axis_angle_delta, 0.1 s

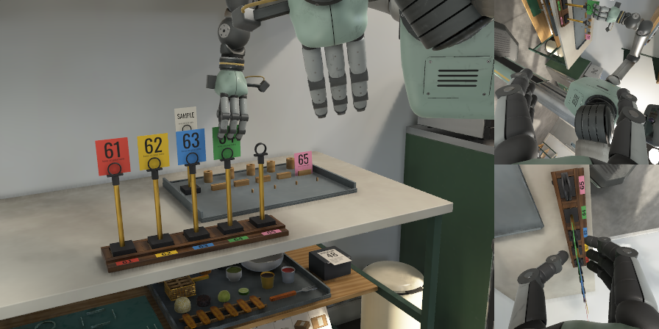R 536 -132 274, 6 15 -99, -63 78 8, 27, tips 0 -22 145, 23 21 147, 0 23 146, -23 23 146. L 206 367 495, 11 -88 -47, 24 -44 87, 126, tips 0 76 145, 23 -74 147, 0 -74 147, -23 -74 147. Base. Camera 101 1000 527, 31 -91 -27, -95 -31 -3

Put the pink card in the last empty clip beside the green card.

right position: 0.0 0.0 0.1; gripper: 2.9; thumb: 0.0 -0.2 0.0; index: 0.0 0.1 0.0; middle: 0.0 0.0 0.0
left position: 0.0 0.0 0.0; index: 0.0 0.0 0.0; middle: 0.0 0.0 0.0; ring: 0.0 0.0 0.0
base: 0.0 0.0 0.0
